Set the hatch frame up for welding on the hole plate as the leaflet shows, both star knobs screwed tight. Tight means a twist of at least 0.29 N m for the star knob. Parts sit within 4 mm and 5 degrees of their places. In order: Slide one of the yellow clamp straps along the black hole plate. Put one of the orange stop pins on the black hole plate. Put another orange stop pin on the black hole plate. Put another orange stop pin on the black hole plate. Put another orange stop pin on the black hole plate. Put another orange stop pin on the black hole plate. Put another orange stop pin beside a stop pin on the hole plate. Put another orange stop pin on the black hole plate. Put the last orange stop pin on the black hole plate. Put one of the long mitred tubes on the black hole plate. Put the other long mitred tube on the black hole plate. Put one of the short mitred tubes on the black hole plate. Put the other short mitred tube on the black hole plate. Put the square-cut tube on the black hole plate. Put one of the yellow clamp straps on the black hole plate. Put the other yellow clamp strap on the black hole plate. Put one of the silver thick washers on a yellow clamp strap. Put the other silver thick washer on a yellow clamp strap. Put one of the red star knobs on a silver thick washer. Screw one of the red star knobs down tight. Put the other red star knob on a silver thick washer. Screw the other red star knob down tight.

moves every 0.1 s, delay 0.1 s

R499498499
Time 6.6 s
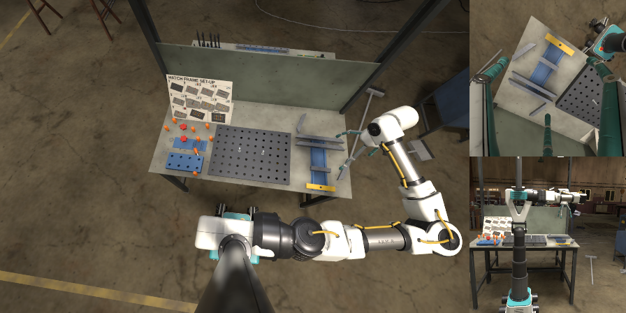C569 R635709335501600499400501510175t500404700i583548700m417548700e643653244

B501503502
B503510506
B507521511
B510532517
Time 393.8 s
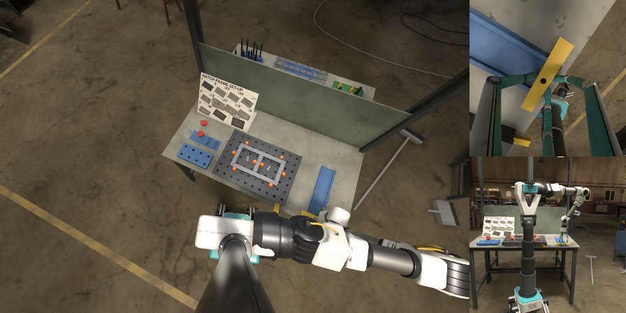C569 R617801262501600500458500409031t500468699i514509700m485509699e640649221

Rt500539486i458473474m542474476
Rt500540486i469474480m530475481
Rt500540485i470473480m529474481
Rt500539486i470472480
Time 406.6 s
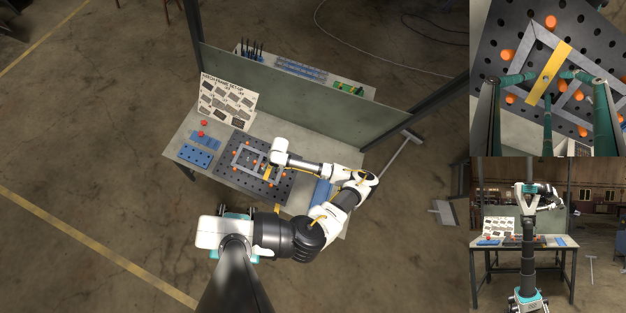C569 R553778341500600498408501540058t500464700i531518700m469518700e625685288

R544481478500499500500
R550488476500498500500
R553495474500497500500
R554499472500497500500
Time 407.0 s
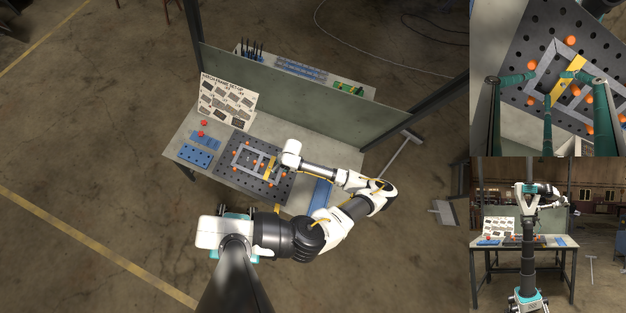C569 R566774335500600498408500539058t500464700i531518700m469518700e632679279

R552500473500497500500
R549500474500497499500
R544500477500497499500
R539500480
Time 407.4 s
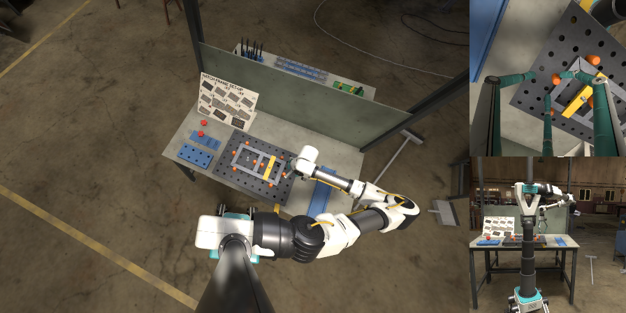C569 R583774327500600498406500535058t500464700i531518700m469518700e639672263

R533500482500498500500
R528499484
R521498488501499500500
R516498491
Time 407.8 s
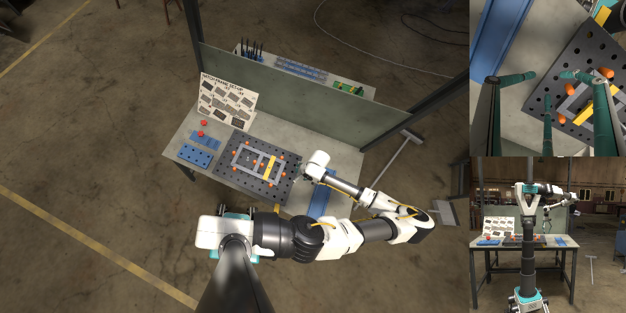C569 R595774321500600498406500533058t500464700i531518700m469518700e642666251

R509498494
R505498497500499499500
R501499498
hold
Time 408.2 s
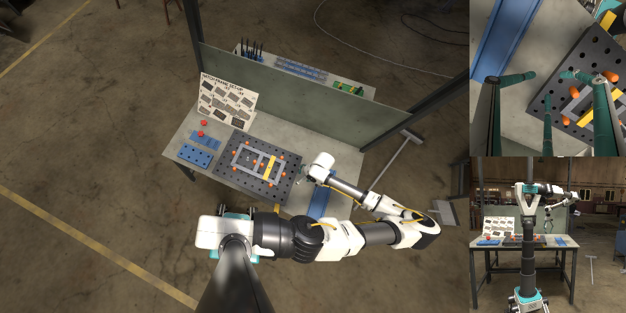C569 R598774320500600499406500533058t500464700i531518700m469518700e642664248

R498499499500500500500
hold
B498501500
B491506500
B481514500
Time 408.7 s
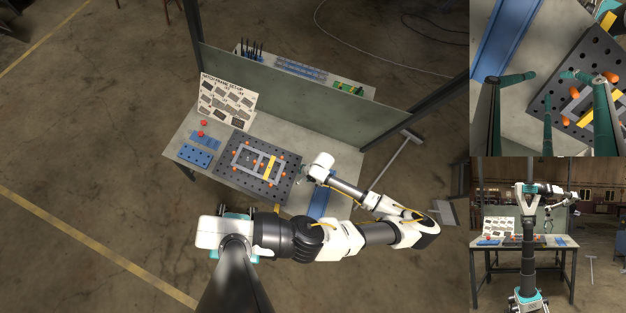C569 R597774319500600499405500533058t500464700i531518700m469518700e641664247

B471522500
B462528500
B454532500
B450535500
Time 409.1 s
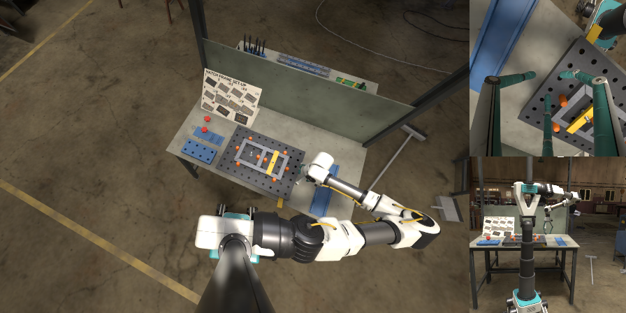C569 R595774319500600499405500532059t500464700i531518700m469518700e638664248

B448536500
B448536500
B451533500
B457530499
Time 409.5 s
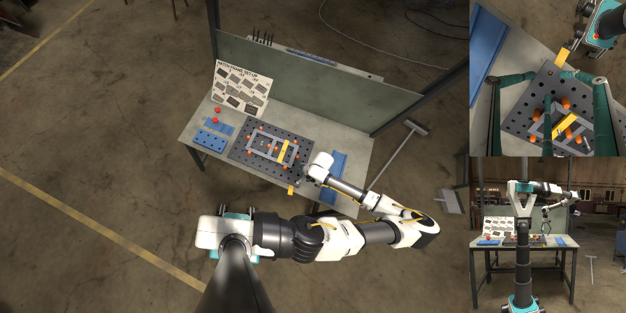C569 R597774320500600499405501532059t500464700i531518700m469518700e640664247

R502500500 B464525499
B472519500
B483512500
hold
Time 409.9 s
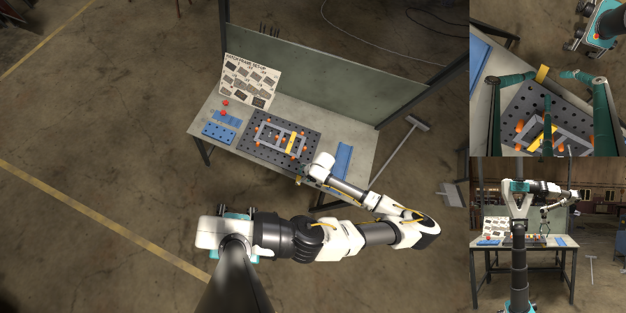C569 R599774320500600499405501533059t500464700i531518700m469518700e644664249

hold
hold
hold
hold
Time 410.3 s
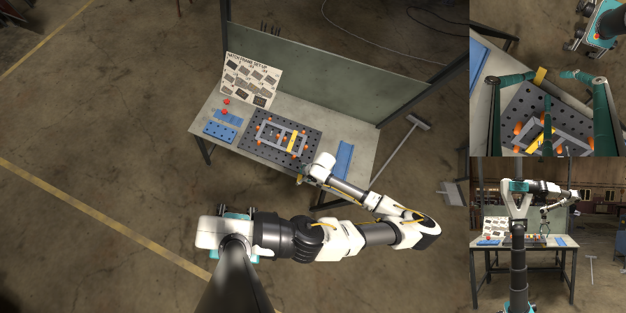C569 R599775319500600499405500533059t500464700i531518700m469518700e643664247

hold
hold
hold
hold
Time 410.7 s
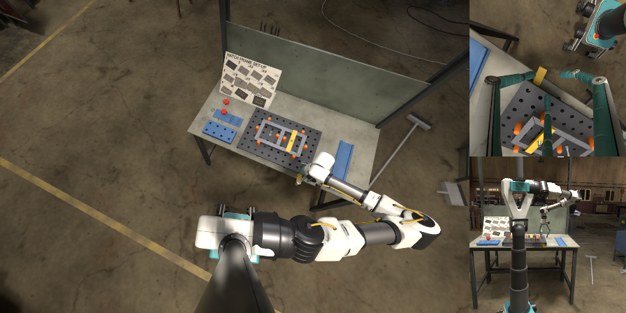C569 R598774320500600499405500533059t500464700i531518700m469518700e642664248

R499499499
hold
hold
R499500499
R500506499503499499500
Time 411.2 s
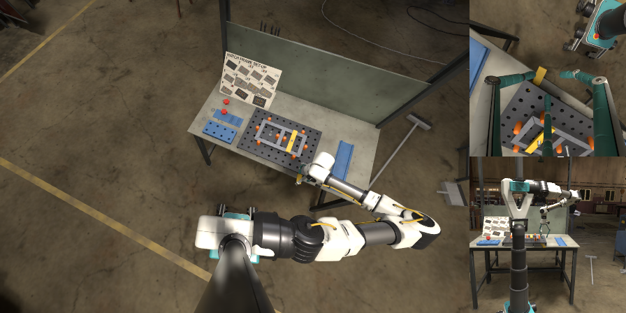C569 R598774320500600499405500533059t500464700i531518700m469518700e642664248

R501515500506499498500
R501526500510498497500
R501533501513497496500
R500536501514497496500
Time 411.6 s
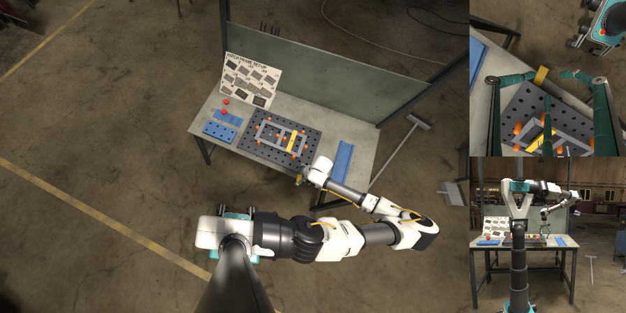C569 R599780321502600506405500531059t500464700i531518700m469518700e642665248

R500537501514497496500
R500533500513497496500
R499528500511497496500
R499521500509498497500
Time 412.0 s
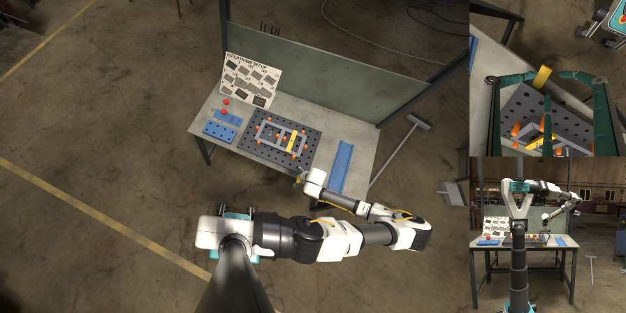C569 R600792323507598520404501528059t500464700i531518700m469518700e641669247

R499516500507498498500
hold
R499504499
hold
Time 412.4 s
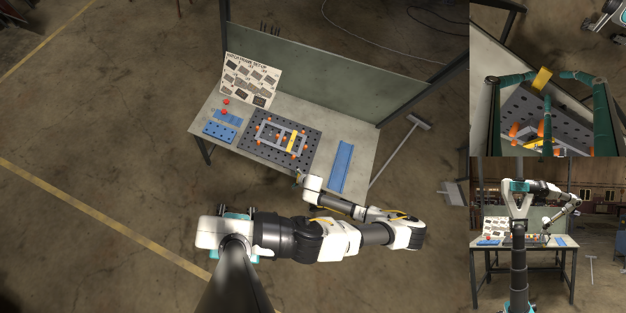C569 R600797323508596527403501526059t500464700i531518700m469518700e641673247

hold
hold
R499500499
R499503499
R499505500
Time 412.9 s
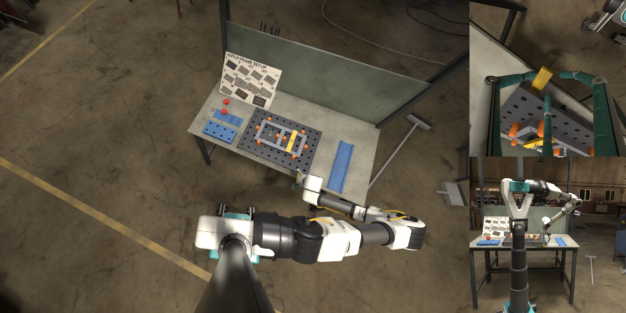C569 R600797323508596528403501526059t500464700i531518700m469518700e641673247

R499506500
R499506500
R499507500
R499507501
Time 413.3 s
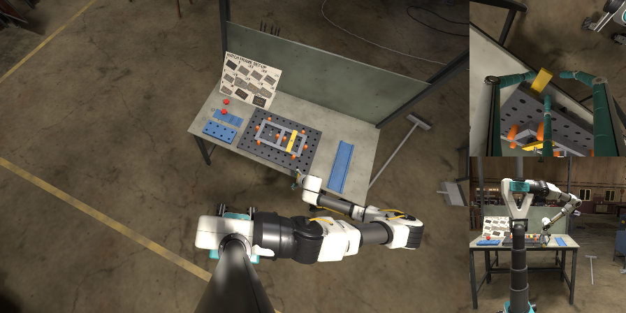C569 R600800323508596528403501526059t500464700i531518700m469518700e640674248

R499507501
R499506501
R500506501
R500506502
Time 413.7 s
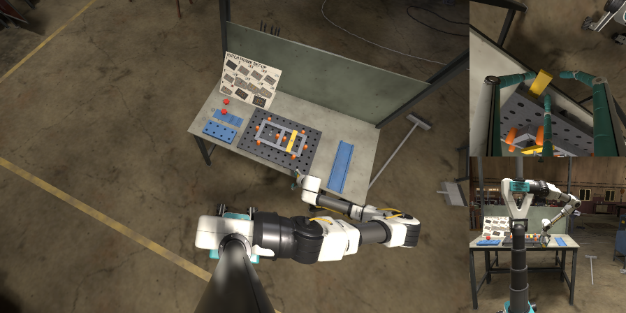C569 R600802324508596528403501526059t500464700i531518700m469518700e640676249

R500505502
R499503501
hold
hold
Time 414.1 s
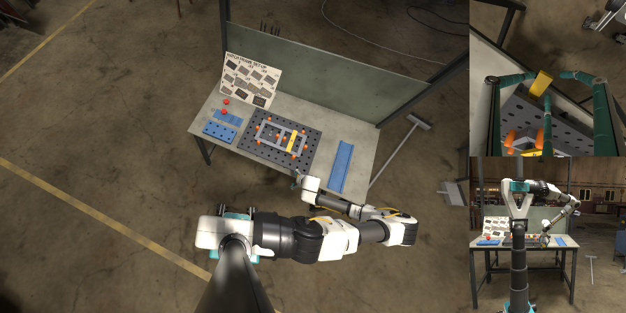C569 R600804325508596528403501526058t500464700i531518700m469518700e640677250

Rt500503500i498499500m502499500
R500498500t500505499i494497499m506497499
Rt500517496i479488494m521488494
Rt500530491i463479486m537478486
Rt500537486i458475479m542475479
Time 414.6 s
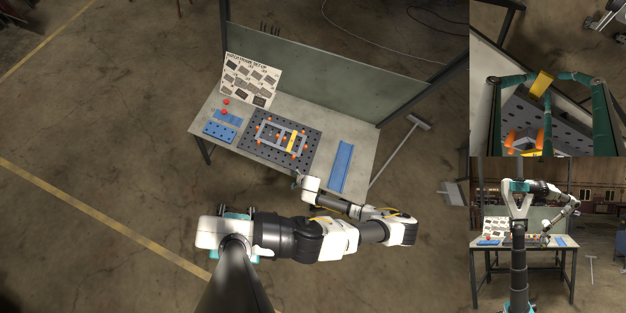C569 R600804325508596528403501526043t500470699i523514698m477514698e639677250

Rt500535487i469477484m528478486
Rt500542484i478478488m519475490
Rt500530490i477489490m523479487
Rt500530489i476489488m524479485
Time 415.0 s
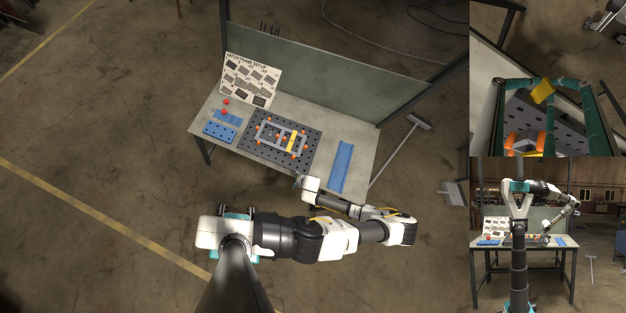C569 R600805324509596527404501526003t500486694i499497689m501507691e639677250

Rt500530489i475488487m525477484
Rt500531488i474488485m525476483
hold
Rt500532487i475487486m521476484
